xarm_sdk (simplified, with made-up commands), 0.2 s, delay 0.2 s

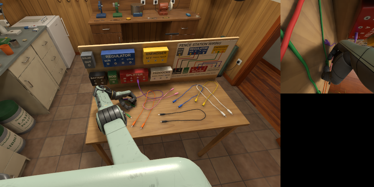R 56 621 5, 60 -51 -62, 65 76 0, 12, tips 22 34 129, 23 78 130, 8 52 90, -13 48 79. Base. Head 83 48. Camera 39 77 744, 8 66 -74, 99 -12 0
arm.set_servo_cartesian([55.9, 621.3, 5.1, 179.8, 51.8, 139.0])
arm.set_gripper_position(88)
arm.move_thumb(21.6, 34.3, 128.6)
arm.move_index(23.3, 78.2, 130.1)
arm.move_middle(8.0, 52.4, 90.1)
arm.move_ring(-13.3, 48.3, 79.5)
base.move(0.0, 0.0, 0.0)
head.move(83.2, 48.0)

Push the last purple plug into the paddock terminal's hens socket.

arm.set_servo_cartesian([55.8, 620.8, 2.2, 180.2, 52.0, 139.3])
arm.set_gripper_position(34)
arm.move_thumb(22.6, 39.3, 128.6)
arm.move_index(24.3, 72.9, 130.4)
arm.move_middle(7.9, 53.2, 89.7)
arm.move_ring(-13.4, 48.3, 79.6)
